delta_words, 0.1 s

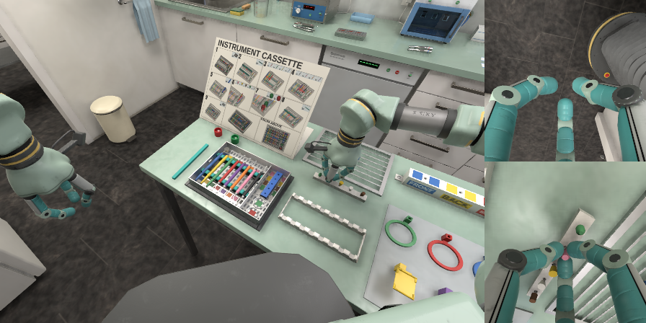R 268 535 408, 0 100 0, 56 0 83, 7, tips 0 -11 147, 10 5 146, -11 6 147. L -362 423 250, 0 100 0, 99 0 15, 20, tips 0 18 146, 16 -9 147, -15 -9 147. Base. Head -11 49. Camera 567, 0 75 66, 100 0 0

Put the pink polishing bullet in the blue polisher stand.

R up 6 close 7t500503499i495497497m506497497 L open 1t500501501i499500500m500500500 B500500500
